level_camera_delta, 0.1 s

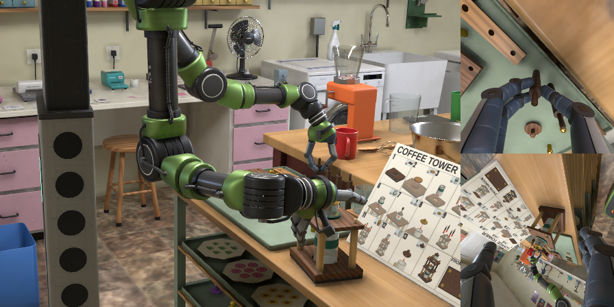R 214 499 1282, 39 62 68, -84 55 -3, 126, tips 0 -75 146, 12 74 147, -12 74 147. L 300 626 2056, -1 100 -1, 92 0 -40, 5, tips 0 12 144, 12 -13 146, -12 -8 145. Base. Camera 725, 1 27 96, 100 -2 0

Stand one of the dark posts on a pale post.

R500500500 L498483499500500500495t500482491i500516493m500514494
